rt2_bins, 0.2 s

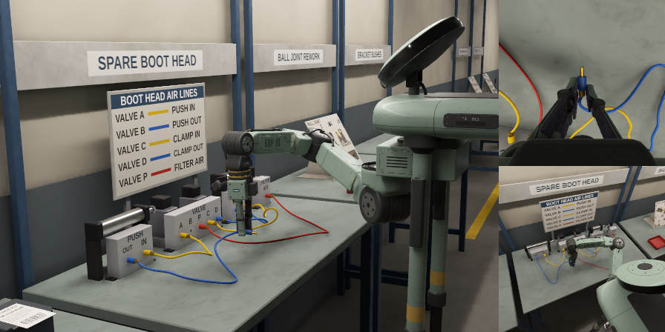R 594 152 87, -4 -1 -100, -21 98 0, 13. Base. Camera -225 1637 576, 46 -87 -18, -88 -47 -2

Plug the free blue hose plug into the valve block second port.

0 139 124 127 127 130 58 254 128 128 128
